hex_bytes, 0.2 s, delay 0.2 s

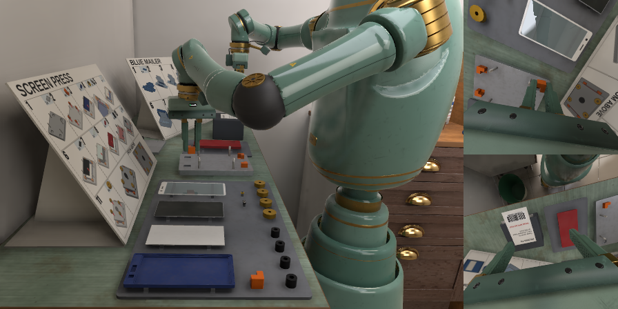R 28 151 1179, 0 100 0, 5 0 -100, 110. L -89 249 820, 1 100 0, -97 1 -25, 17. Base. Camera 334, 2 31 95, 100 -5 0

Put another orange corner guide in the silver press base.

80080080080080080000079D8168D28107F8842E3A800800800
